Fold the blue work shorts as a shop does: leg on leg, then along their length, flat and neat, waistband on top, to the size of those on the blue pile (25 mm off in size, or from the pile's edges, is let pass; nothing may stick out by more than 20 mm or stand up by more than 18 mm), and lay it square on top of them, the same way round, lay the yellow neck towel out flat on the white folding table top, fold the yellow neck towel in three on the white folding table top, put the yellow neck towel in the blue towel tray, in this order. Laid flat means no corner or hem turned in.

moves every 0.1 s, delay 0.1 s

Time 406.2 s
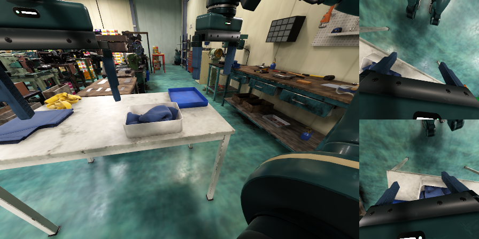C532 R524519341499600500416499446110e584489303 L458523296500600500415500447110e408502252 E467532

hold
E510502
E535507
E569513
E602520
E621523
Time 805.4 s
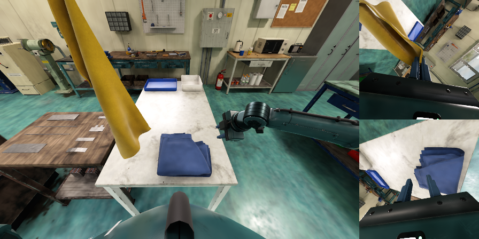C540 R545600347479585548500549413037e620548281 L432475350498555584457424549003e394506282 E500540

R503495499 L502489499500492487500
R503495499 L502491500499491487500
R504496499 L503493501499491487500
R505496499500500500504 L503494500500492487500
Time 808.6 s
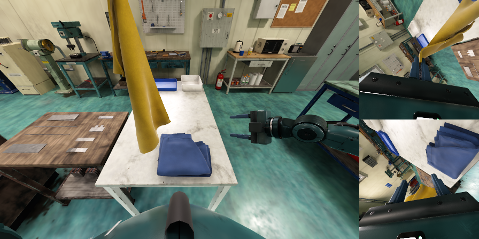C540 R554585342440553560502576435062e634545251 L464467348515562577427559467003e414493288 E500540

R500497498502497503500 L516499499496492485500e508497501
R500497498502497502500 L515499500496491485500
R501497497502497502500 L514499499497491485500
R501497497502497502500 L513499499498492486500
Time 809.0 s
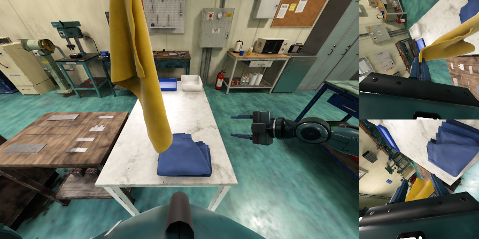C540 R554584340436549559502578437059e634545250 L471467348519562576448572454003e418492289 E500540

R500497498502498502500 L513500499497492486500
R500498498502498502500 L512500500497492486500
R500498498502497502500 L512499500497492486500
R500498498503497502505 L511499499497492486500
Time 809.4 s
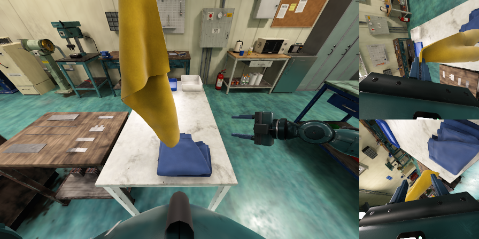C540 R554583339432545558501580439059e635544248 L476467347523561576469578446003e420492290 E500540

R500497498503498502500 L511499499497491485500
R500498498502498502500 L509500499497492486500
R500499499501498502497 L505500500498495491500
hold
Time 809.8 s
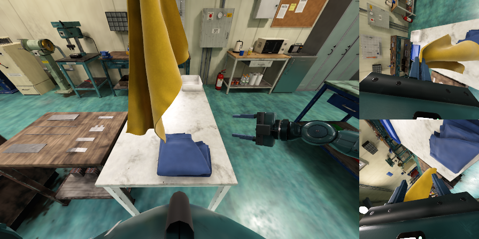C540 R554582339429541557501582442064e635544247 L481467347526560576491580440003e422493292 E500540

R500500500500500500500
hold
hold
hold
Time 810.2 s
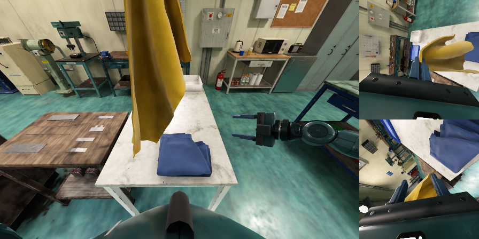C540 R554582339429541557501582442061e635545247 L481467347527559576493580440003e423493292 E500540

hold
hold
hold
hold
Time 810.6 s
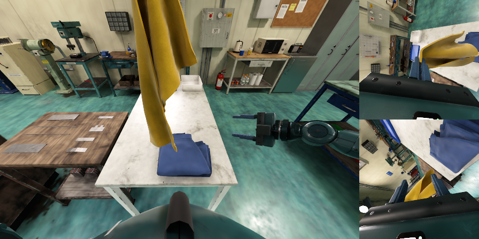C540 R554582339429541557501582442061e635545247 L481467347526560576493580440003e423493292 E500540

hold
B499499501
B499498502
B499496504
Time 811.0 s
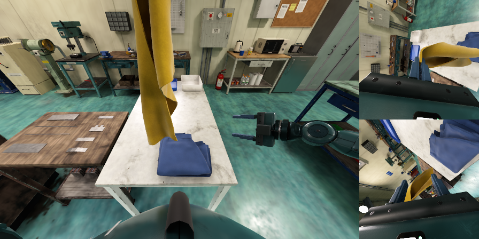C540 R554582339429541557501582442061e635545247 L481467347527560576493580440003e423493292 E500540

B500495505
R500500500 B499493506
B499492507
B498490508
